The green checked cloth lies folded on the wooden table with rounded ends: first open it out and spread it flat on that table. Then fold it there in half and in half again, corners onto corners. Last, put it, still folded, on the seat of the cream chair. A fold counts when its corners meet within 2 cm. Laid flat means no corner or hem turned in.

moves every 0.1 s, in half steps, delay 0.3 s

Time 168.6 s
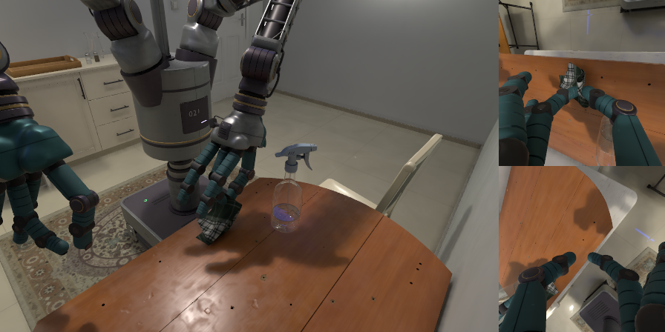C532 R409602348534588468408538506026t500472732i537664707m500526735r463664707e357440444 L482617405477594474563535570000t500514732i537376733m500486735r463376732e527482521

R507504530489490494500 L500490503501500499500
R507504530490490493500 L501490504
R507506530490490493500 L500488503
R508506528487490493500 L501490504
R512506533487490493500 L501490504
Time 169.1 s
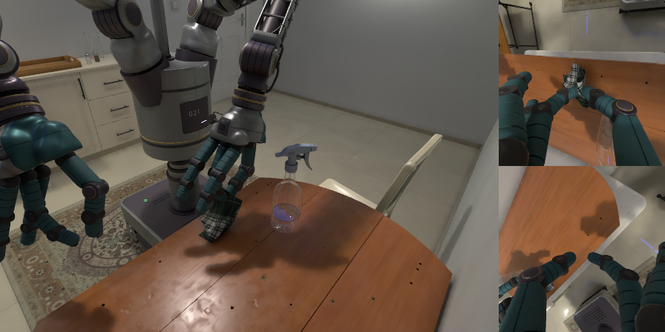C532 R411603356541583463409542493026t500472732i537664707m500526735r463664707e341443447 L482615405478594475563534570000t500514732i537376733m500486735r463376732e527480521

R512506533487490493500 L501488504501500499500
R512506530487490493500 L501488504
R512508530487490493500 L500488503
R512508533485490493500 L501488504
R521512547479486493500e401592518 L503480506501500499500
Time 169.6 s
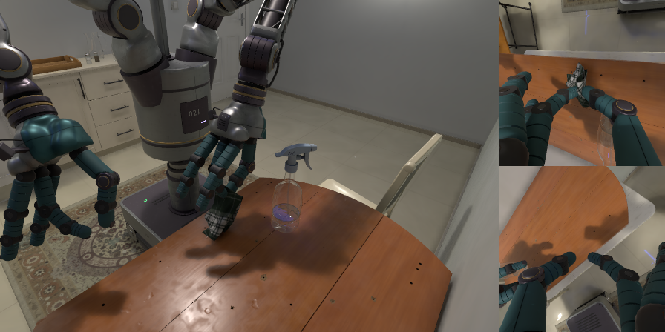C532 R414604363547578458412543481026t500472732i537664707m500526735r463664707e322453451 L482612406478595476563533570000t500514732i537376733m500486735r463376732e526478522

R527518563472482491500e385618525 L503472509
R536520574465478490500e384638530 L501468507503500497500
R540522581459478490500e394648531 L503468509503500497500
R545524587456478490500e416648526 L504464507503500497500
R547528591455478488500e440644516 L507462507503500497500
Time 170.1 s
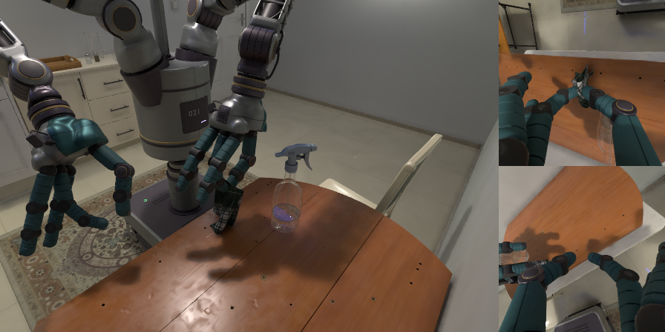C532 R419607374555567451417540462026t500472732i537664707m500526735r463664707e299474456 L483607406479595476564531571000t500514732i537376733m500486735r463376732e526474523

R550528594453480489500e460630502 L506462509506500497500
R554528593456482492500e479630493 L506462509
R561528589460486494500e487644493 L504464507503500497500
R567526577468488495500e500642489 L506470509503500497500e494494500
R573526566473490495500e517632480 L503474509506500497500e492492497
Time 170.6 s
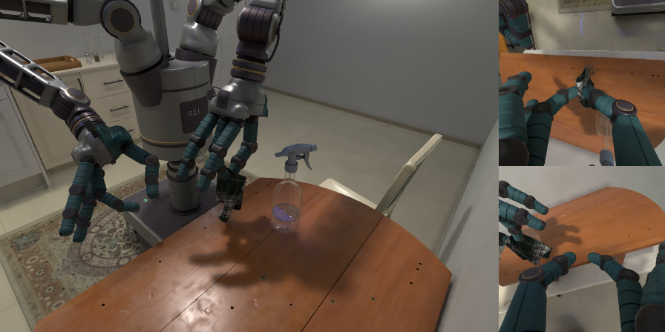C532 R432611396568539438428520433026t500472732i537664707m500526735r463664707e286507459 L484596408482596480564527572000t500514732i537376733m500486735r463376732e524469525

R578522555480492497500e533612471 L506476506
R583524548486494497500e547604462 L506478506503500497500
R584522544487496498500 L504482507503500497500
R583518542487496498500 L504482507504500496500
R573514538489498500500 L503484509
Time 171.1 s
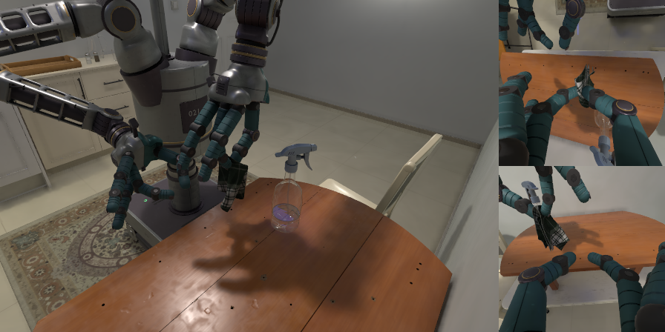C532 R449616409573524436433506426026t500472732i537664707m500526735r463664707e290541454 L485590409484597482565524572000t500514732i537376733m500486735r463376732e523466526

R559514532492498500500 L501488507
R536508520 L501492504501500499500
R513504510
hold
hold
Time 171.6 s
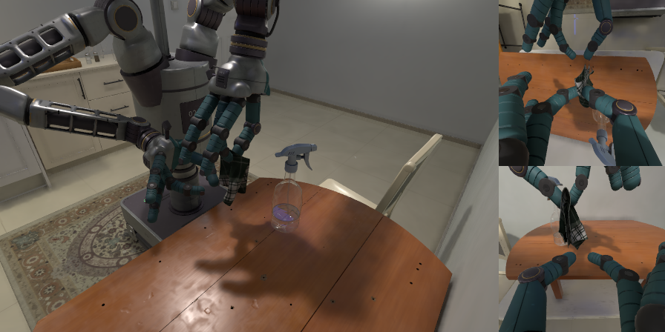C532 R466619417573517434433499426026t500472732i537664707m500526735r463664707e303562448 L486587410486598484565521573000t500514732i537376733m500486735r463376732e521463526

hold
hold
hold
R499500501
hold
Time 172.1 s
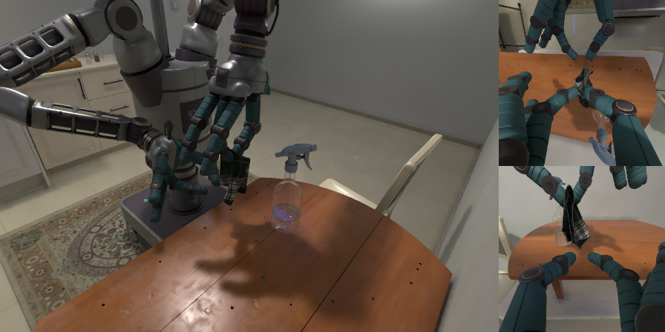C532 R466619417574518435434500425026t500472732i537664707m500526735r463664707e303561447 L486587410486598484565521573000t500514732i537376733m500486735r463376732e521464526

hold
hold
hold
hold
hold
hold
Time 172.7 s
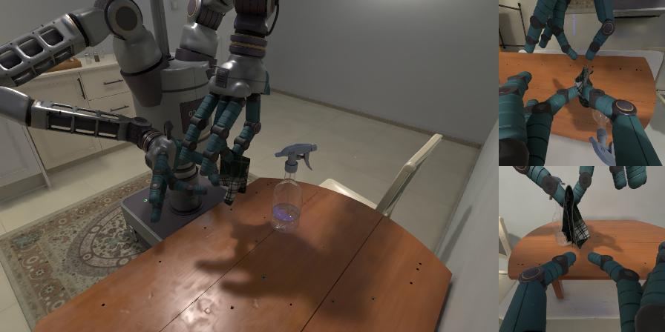C532 R466619417574518435434500425026t500472732i537664707m500526735r463664707e303561447 L486587410486598484565521573000t500514732i537376733m500486735r463376732e521464526

R511506494499500499500
R523512486497500497500
R536516479496500496500
R537514478496500496500
R534510475
R534504475
R531500475
R530502476
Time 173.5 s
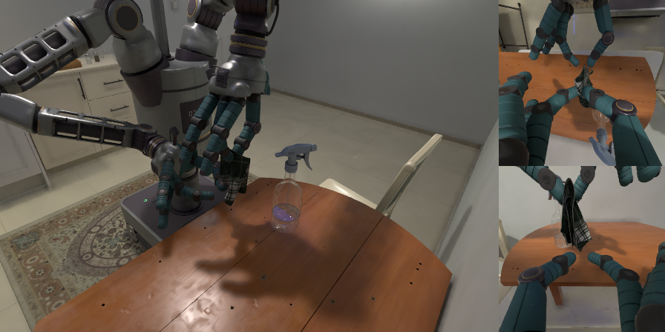C532 R473622411574513435434500425026t500472732i537664707m500526735r463664707e310567445 L486587410486598484565521573000t500514732i537376733m500486735r463376732e521463526

R527500479
R524500482
R513500490
hold
hold
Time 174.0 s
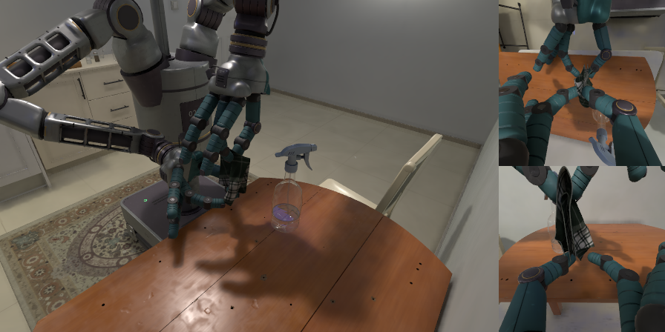C532 R480622405575514435434500425026t500472732i537664707m500526735r463664707e317568439 L486587410486598484565521573000t500514732i537376733m500486735r463376732e521463526

hold
hold
Rt500502500m500498500
Rt500505500m500495500
Rt500505500
Rt500505500m500495500
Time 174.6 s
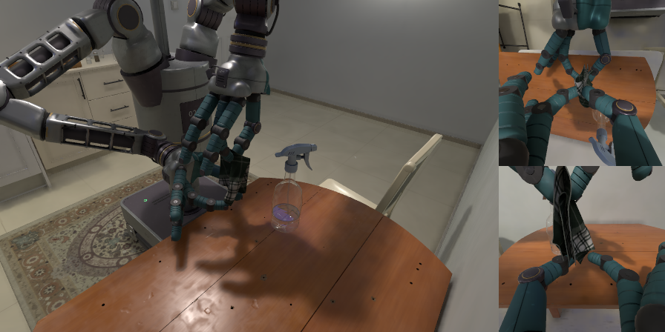C532 R481622404574514435434500425026t500472732i537664707m500526735r463664707e317567439 L486587410486598484565521573000t500514732i537376733m500486735r463376732e521463526

Rt500505500m500495500
Rt500505500m500495500
Rt500505500m500495500
Rt500505500m500495500
Rt500505500m500495500
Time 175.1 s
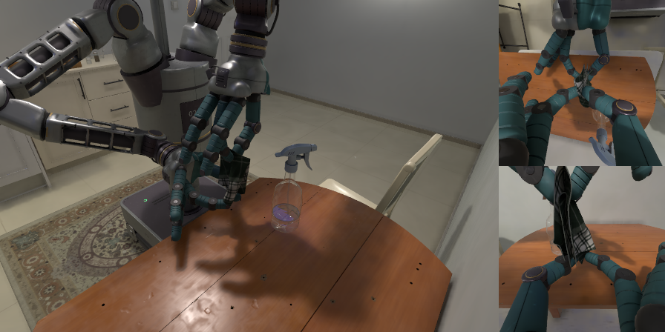C532 R481622404574514435434500425010t500479732i537664707m500518735r463664707e317567439 L486587410486598484565521573000t500514732i537376733m500486735r463376732e521463526

Rt500505500m500495500
Rt500505500m500495500
Rt500506500m500494500
Rt500502499m500497499
Rt500507497i500498502m500490496r500498501
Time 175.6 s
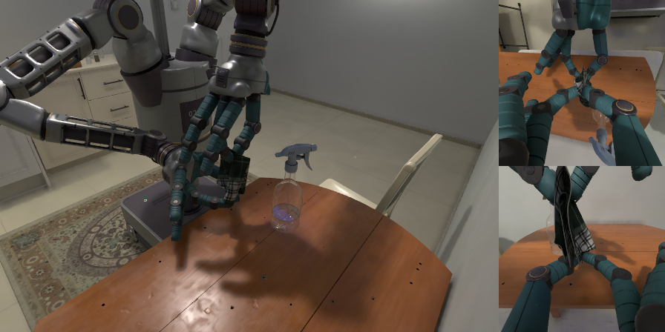C532 R481622404574514435434500425000t500485733i537664707m500513736r463664707e317567439 L486587410486598484565521573000t500514732i537376733m500486735r463376732e521463526

Rt500512495i500492507m500482492r500494506
Rt500516493i500490508m500477489r500490508
Ri500490508r500490508
Ri500490508r500490508
Ri500490507m500477490r500490507
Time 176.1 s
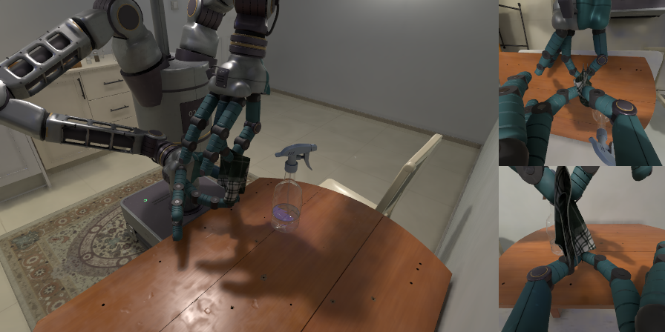C532 R481622404574514435434500425000t500485733i537657713m500512736r463658711e317567439 L486587410486598484565521573000t500514732i537376733m500486735r463376732e521463526

Ri500489507r500489507
Ri500491506r500489507
Ri500489506r500489506
Ri500490505r500489506
R494498497499498501500r500489506 L501504504499500501500
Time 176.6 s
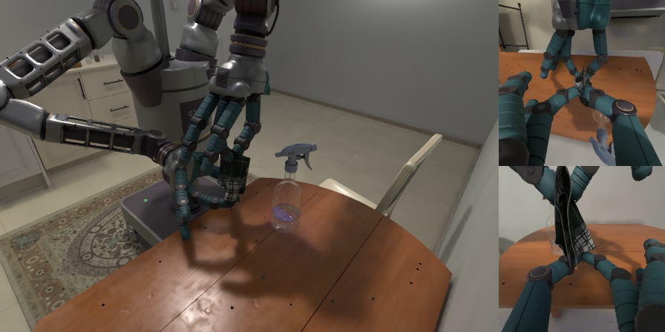C532 R481622404574514435434500425000t500485733i537642724m500512736r463642723e317567439 L486587410486598484565521573000t500514732i537376733m500486735r463376732e521463526

R482492487496498507500i500493503r500490505e487468496 L504510507496500504500
R469486477493498513500i500493503 L507518510490500507500
R464482471491498514500i500493503r500496502 L508524511487500510500
R462490473491496517500 L510536513487500513500
R465504478493496518500 L510548513486500514500
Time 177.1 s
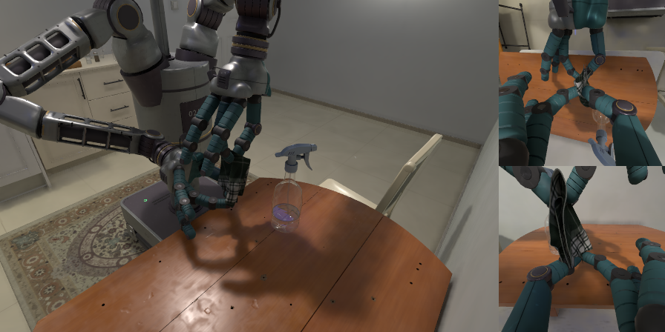C532 R478621402574515435435496424000t500485733i537628731m500512736r463626732e315562438 L486588411484597482565524572000t500514732i537376733m500486735r463376732e523464528

R466512480491496520500 L506556509486500514500
R468516478490498518500 L499556499484500513500
R462514470490498518500 L486552486487500510500
R454514461491496520500 L475548471491500508500
R448510453491496520500 L467544463493500507500
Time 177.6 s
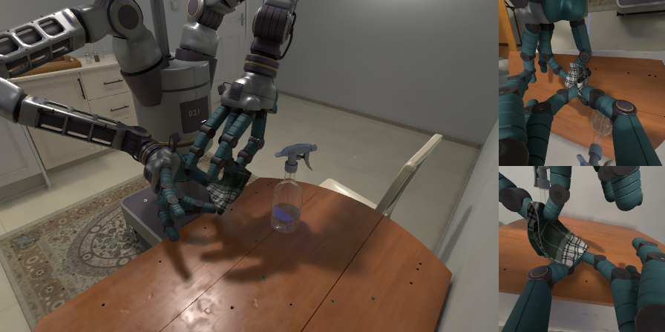C532 R468622394574522436440479423000t500485733i537624732m500512736r463624732e311546435 L487601411473591470561540568000t500514732i537376733m500486735r463376732e534471534

R447510451493494518500 L465544459493500504500
R451508453493496518500 L465542461493500504500e492548466
R453508454494496517500 L465540461493500504500e491548465
R458508460494496514500 L469540463e486544466
R462508461496498513500 L471540461494498500500
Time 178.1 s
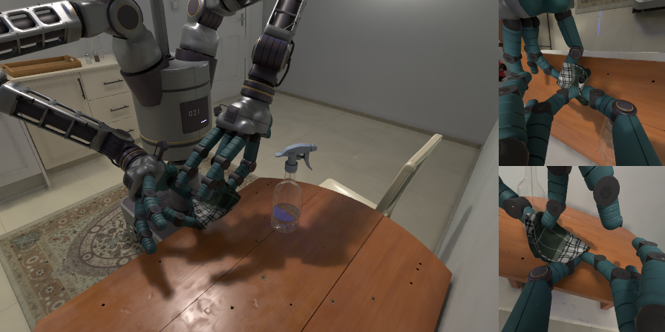C532 R457624384573529437447465423000t500485733i537624732m500512736r463624732e308530435 L480611402469589466559546566000t500514732i537376733m500486735r463376732e534483527

R462508464497500511500 L468540464
R465504464497500508500 L468538464496500501500
R464506463498498507500e487476510 L471536464
R465506464498498507500e487478510 L471538464
R468506467497498508500 L471534467
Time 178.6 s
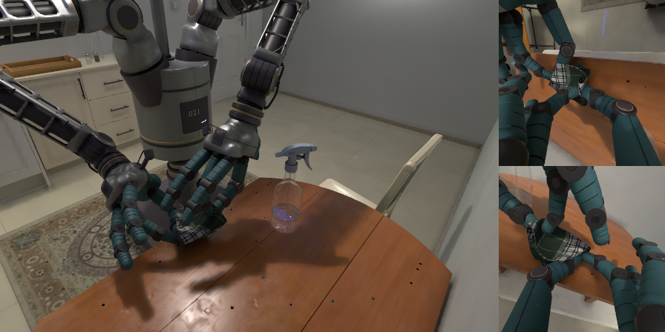C532 R447626373571534438453457423000t500485733i537624732m500512736r463624732e307520436 L472621392467587464558549565000t500514732i537376733m500486735r463376732e529494517

R472504471497500508500 L475532471496498499500
R480504480 L483522480
R490500493500500503500 L493510493
L499502501
hold
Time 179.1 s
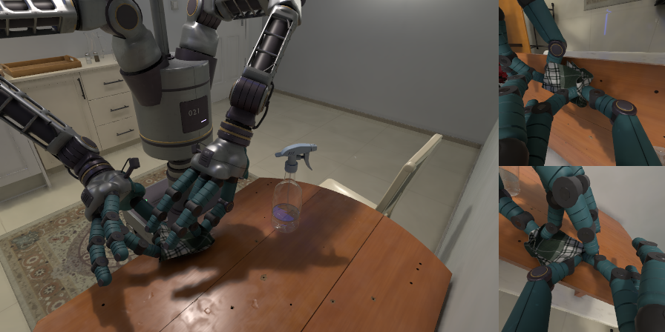C532 R440628365570537439457454422000t500485733i537624732m500512736r463624732e305516437 L466629383467587463558550564000t500514732i537376733m500486735r463376732e523502510

hold
hold
R513498516501502496500 L510484516503500497500
R525496531503504492500 L521468530506500494500
R539492546504504487500 L532450541509500492500
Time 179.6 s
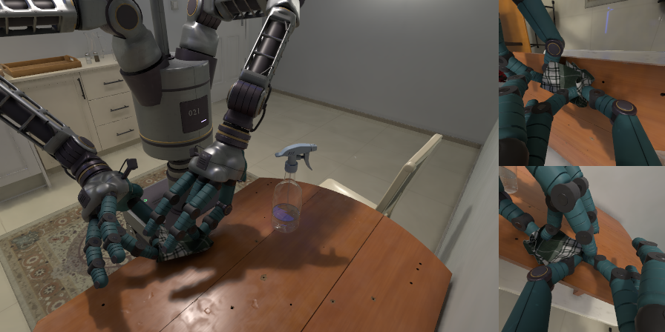C532 R440628365570538439457454422000t500485733i537624732m500512736r463624733e305515437 L465630383467587462558550564000t500514732i537376733m500486735r463376732e522502509

R545492552504506487500 L535446547511500492500
R546492553506506486500 L539444549513500490500
R547492554507504485500 L539444549514500489500e497450517
R546490553507504485500 L536446549520502486500
R546490553506504483500 L533448546524500482500
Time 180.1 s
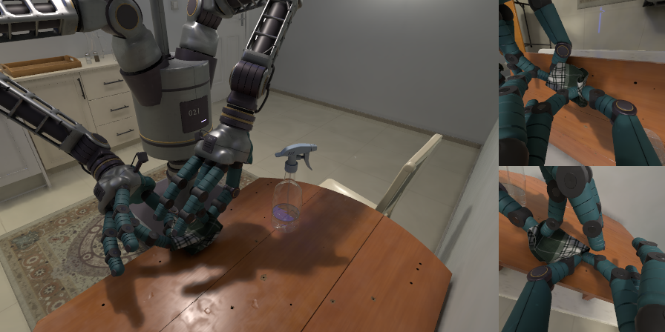C532 R449626375571534438450461423000t500485733i537624732m500512736r463624733e306522436 L473619392473591468560542568000t500514732i537376733m500486735r463376732e524488514

R546488550506504483500 L531452543529500478500
R546488550507504482500 L528454540534500472500
R546484547507504479500e506564506 L528456540537500469500
R547484549507504479500e506570509 L525458537536500468500
R540486544506502483500e504560510 L525464537533500471500
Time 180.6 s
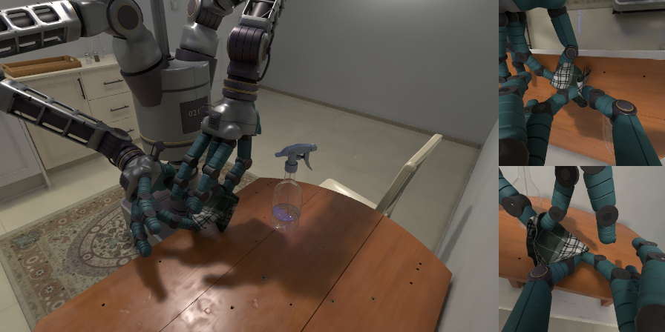C532 R460623387572528436442474423000t500485733i537624732m500512736r463624733e308534435 L482607404488598486565519573000t500514732i537376733m500486735r463376732e516475514

R533488537504502485500e507550507 L519470531527500476500
R519494523e501526504 L514482520519500485500
hold
hold
R500500503
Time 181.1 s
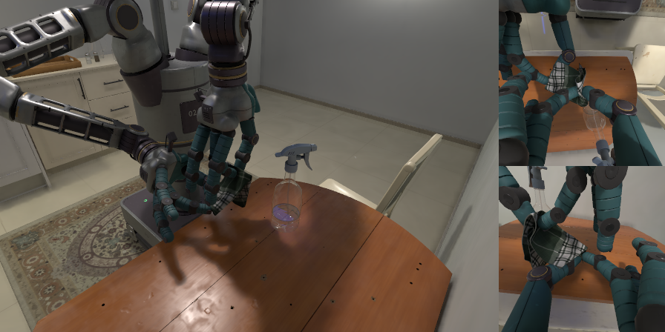C532 R469620396573521435436486424000t500485733i537624732m500512736r463624733e310549437 L488598412508599510566487574000t500514732i537376733m500486735r463376732e501472506

hold
hold
L500500503
hold
hold
